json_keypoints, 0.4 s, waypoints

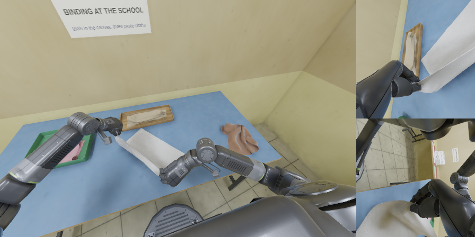R 259 -27 117, 42 41 -81, -64 77 5, 0, tips 14 39 125, 21 53 126, 4 53 127, -12 47 121, -27 49 110. L 540 192 136, 19 25 -95, -64 77 8, 0, tips 16 -44 125, 22 -55 127, 4 -49 126, -13 -47 122, -28 -49 109. Base. Camera 69 -22 673, 66 -19 -72, -27 -96 0
{"right": {"points": [208.3, -75.8, 213.7, 265.6, -34.5, 116.1, 252.8, -19.1, 117.2], "thumb": [13.9, 39.5, 125.4], "index": [21.2, 52.6, 125.7], "middle": [3.9, 52.6, 127.3], "ring": [-12.3, 46.8, 121.2], "little": [-27.1, 48.9, 109.6]}, "left": {"points": [518.2, 161.8, 250.1, 534.1, 199.9, 137.0, 546.8, 184.6, 135.4], "thumb": [16.1, -44.3, 125.2], "index": [22.1, -54.8, 126.9], "middle": [4.0, -48.8, 126.3], "ring": [-12.8, -46.7, 122.0], "little": [-28.0, -48.8, 109.4]}, "base": [0.0, 0.0, 0.000]}

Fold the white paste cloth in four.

{"right": {"points": [237.1, -112.9, 207.2, 287.6, -60.8, 111.1, 275.2, -45.6, 114.9], "thumb": [16.6, 58.3, 118.8], "index": [20.5, 43.8, 122.5], "middle": [4.7, 43.7, 123.3], "ring": [-12.2, 47.5, 122.0], "little": [-27.0, 48.9, 109.6]}, "left": {"points": [551.3, 121.4, 241.9, 560.7, 168.4, 131.4, 573.3, 153.3, 127.9], "thumb": [16.4, -62.9, 118.2], "index": [20.4, -42.7, 122.6], "middle": [4.4, -43.2, 123.0], "ring": [-12.8, -46.6, 122.0], "little": [-27.9, -48.7, 109.4]}, "base": [0.0, 0.1, 0.000]}
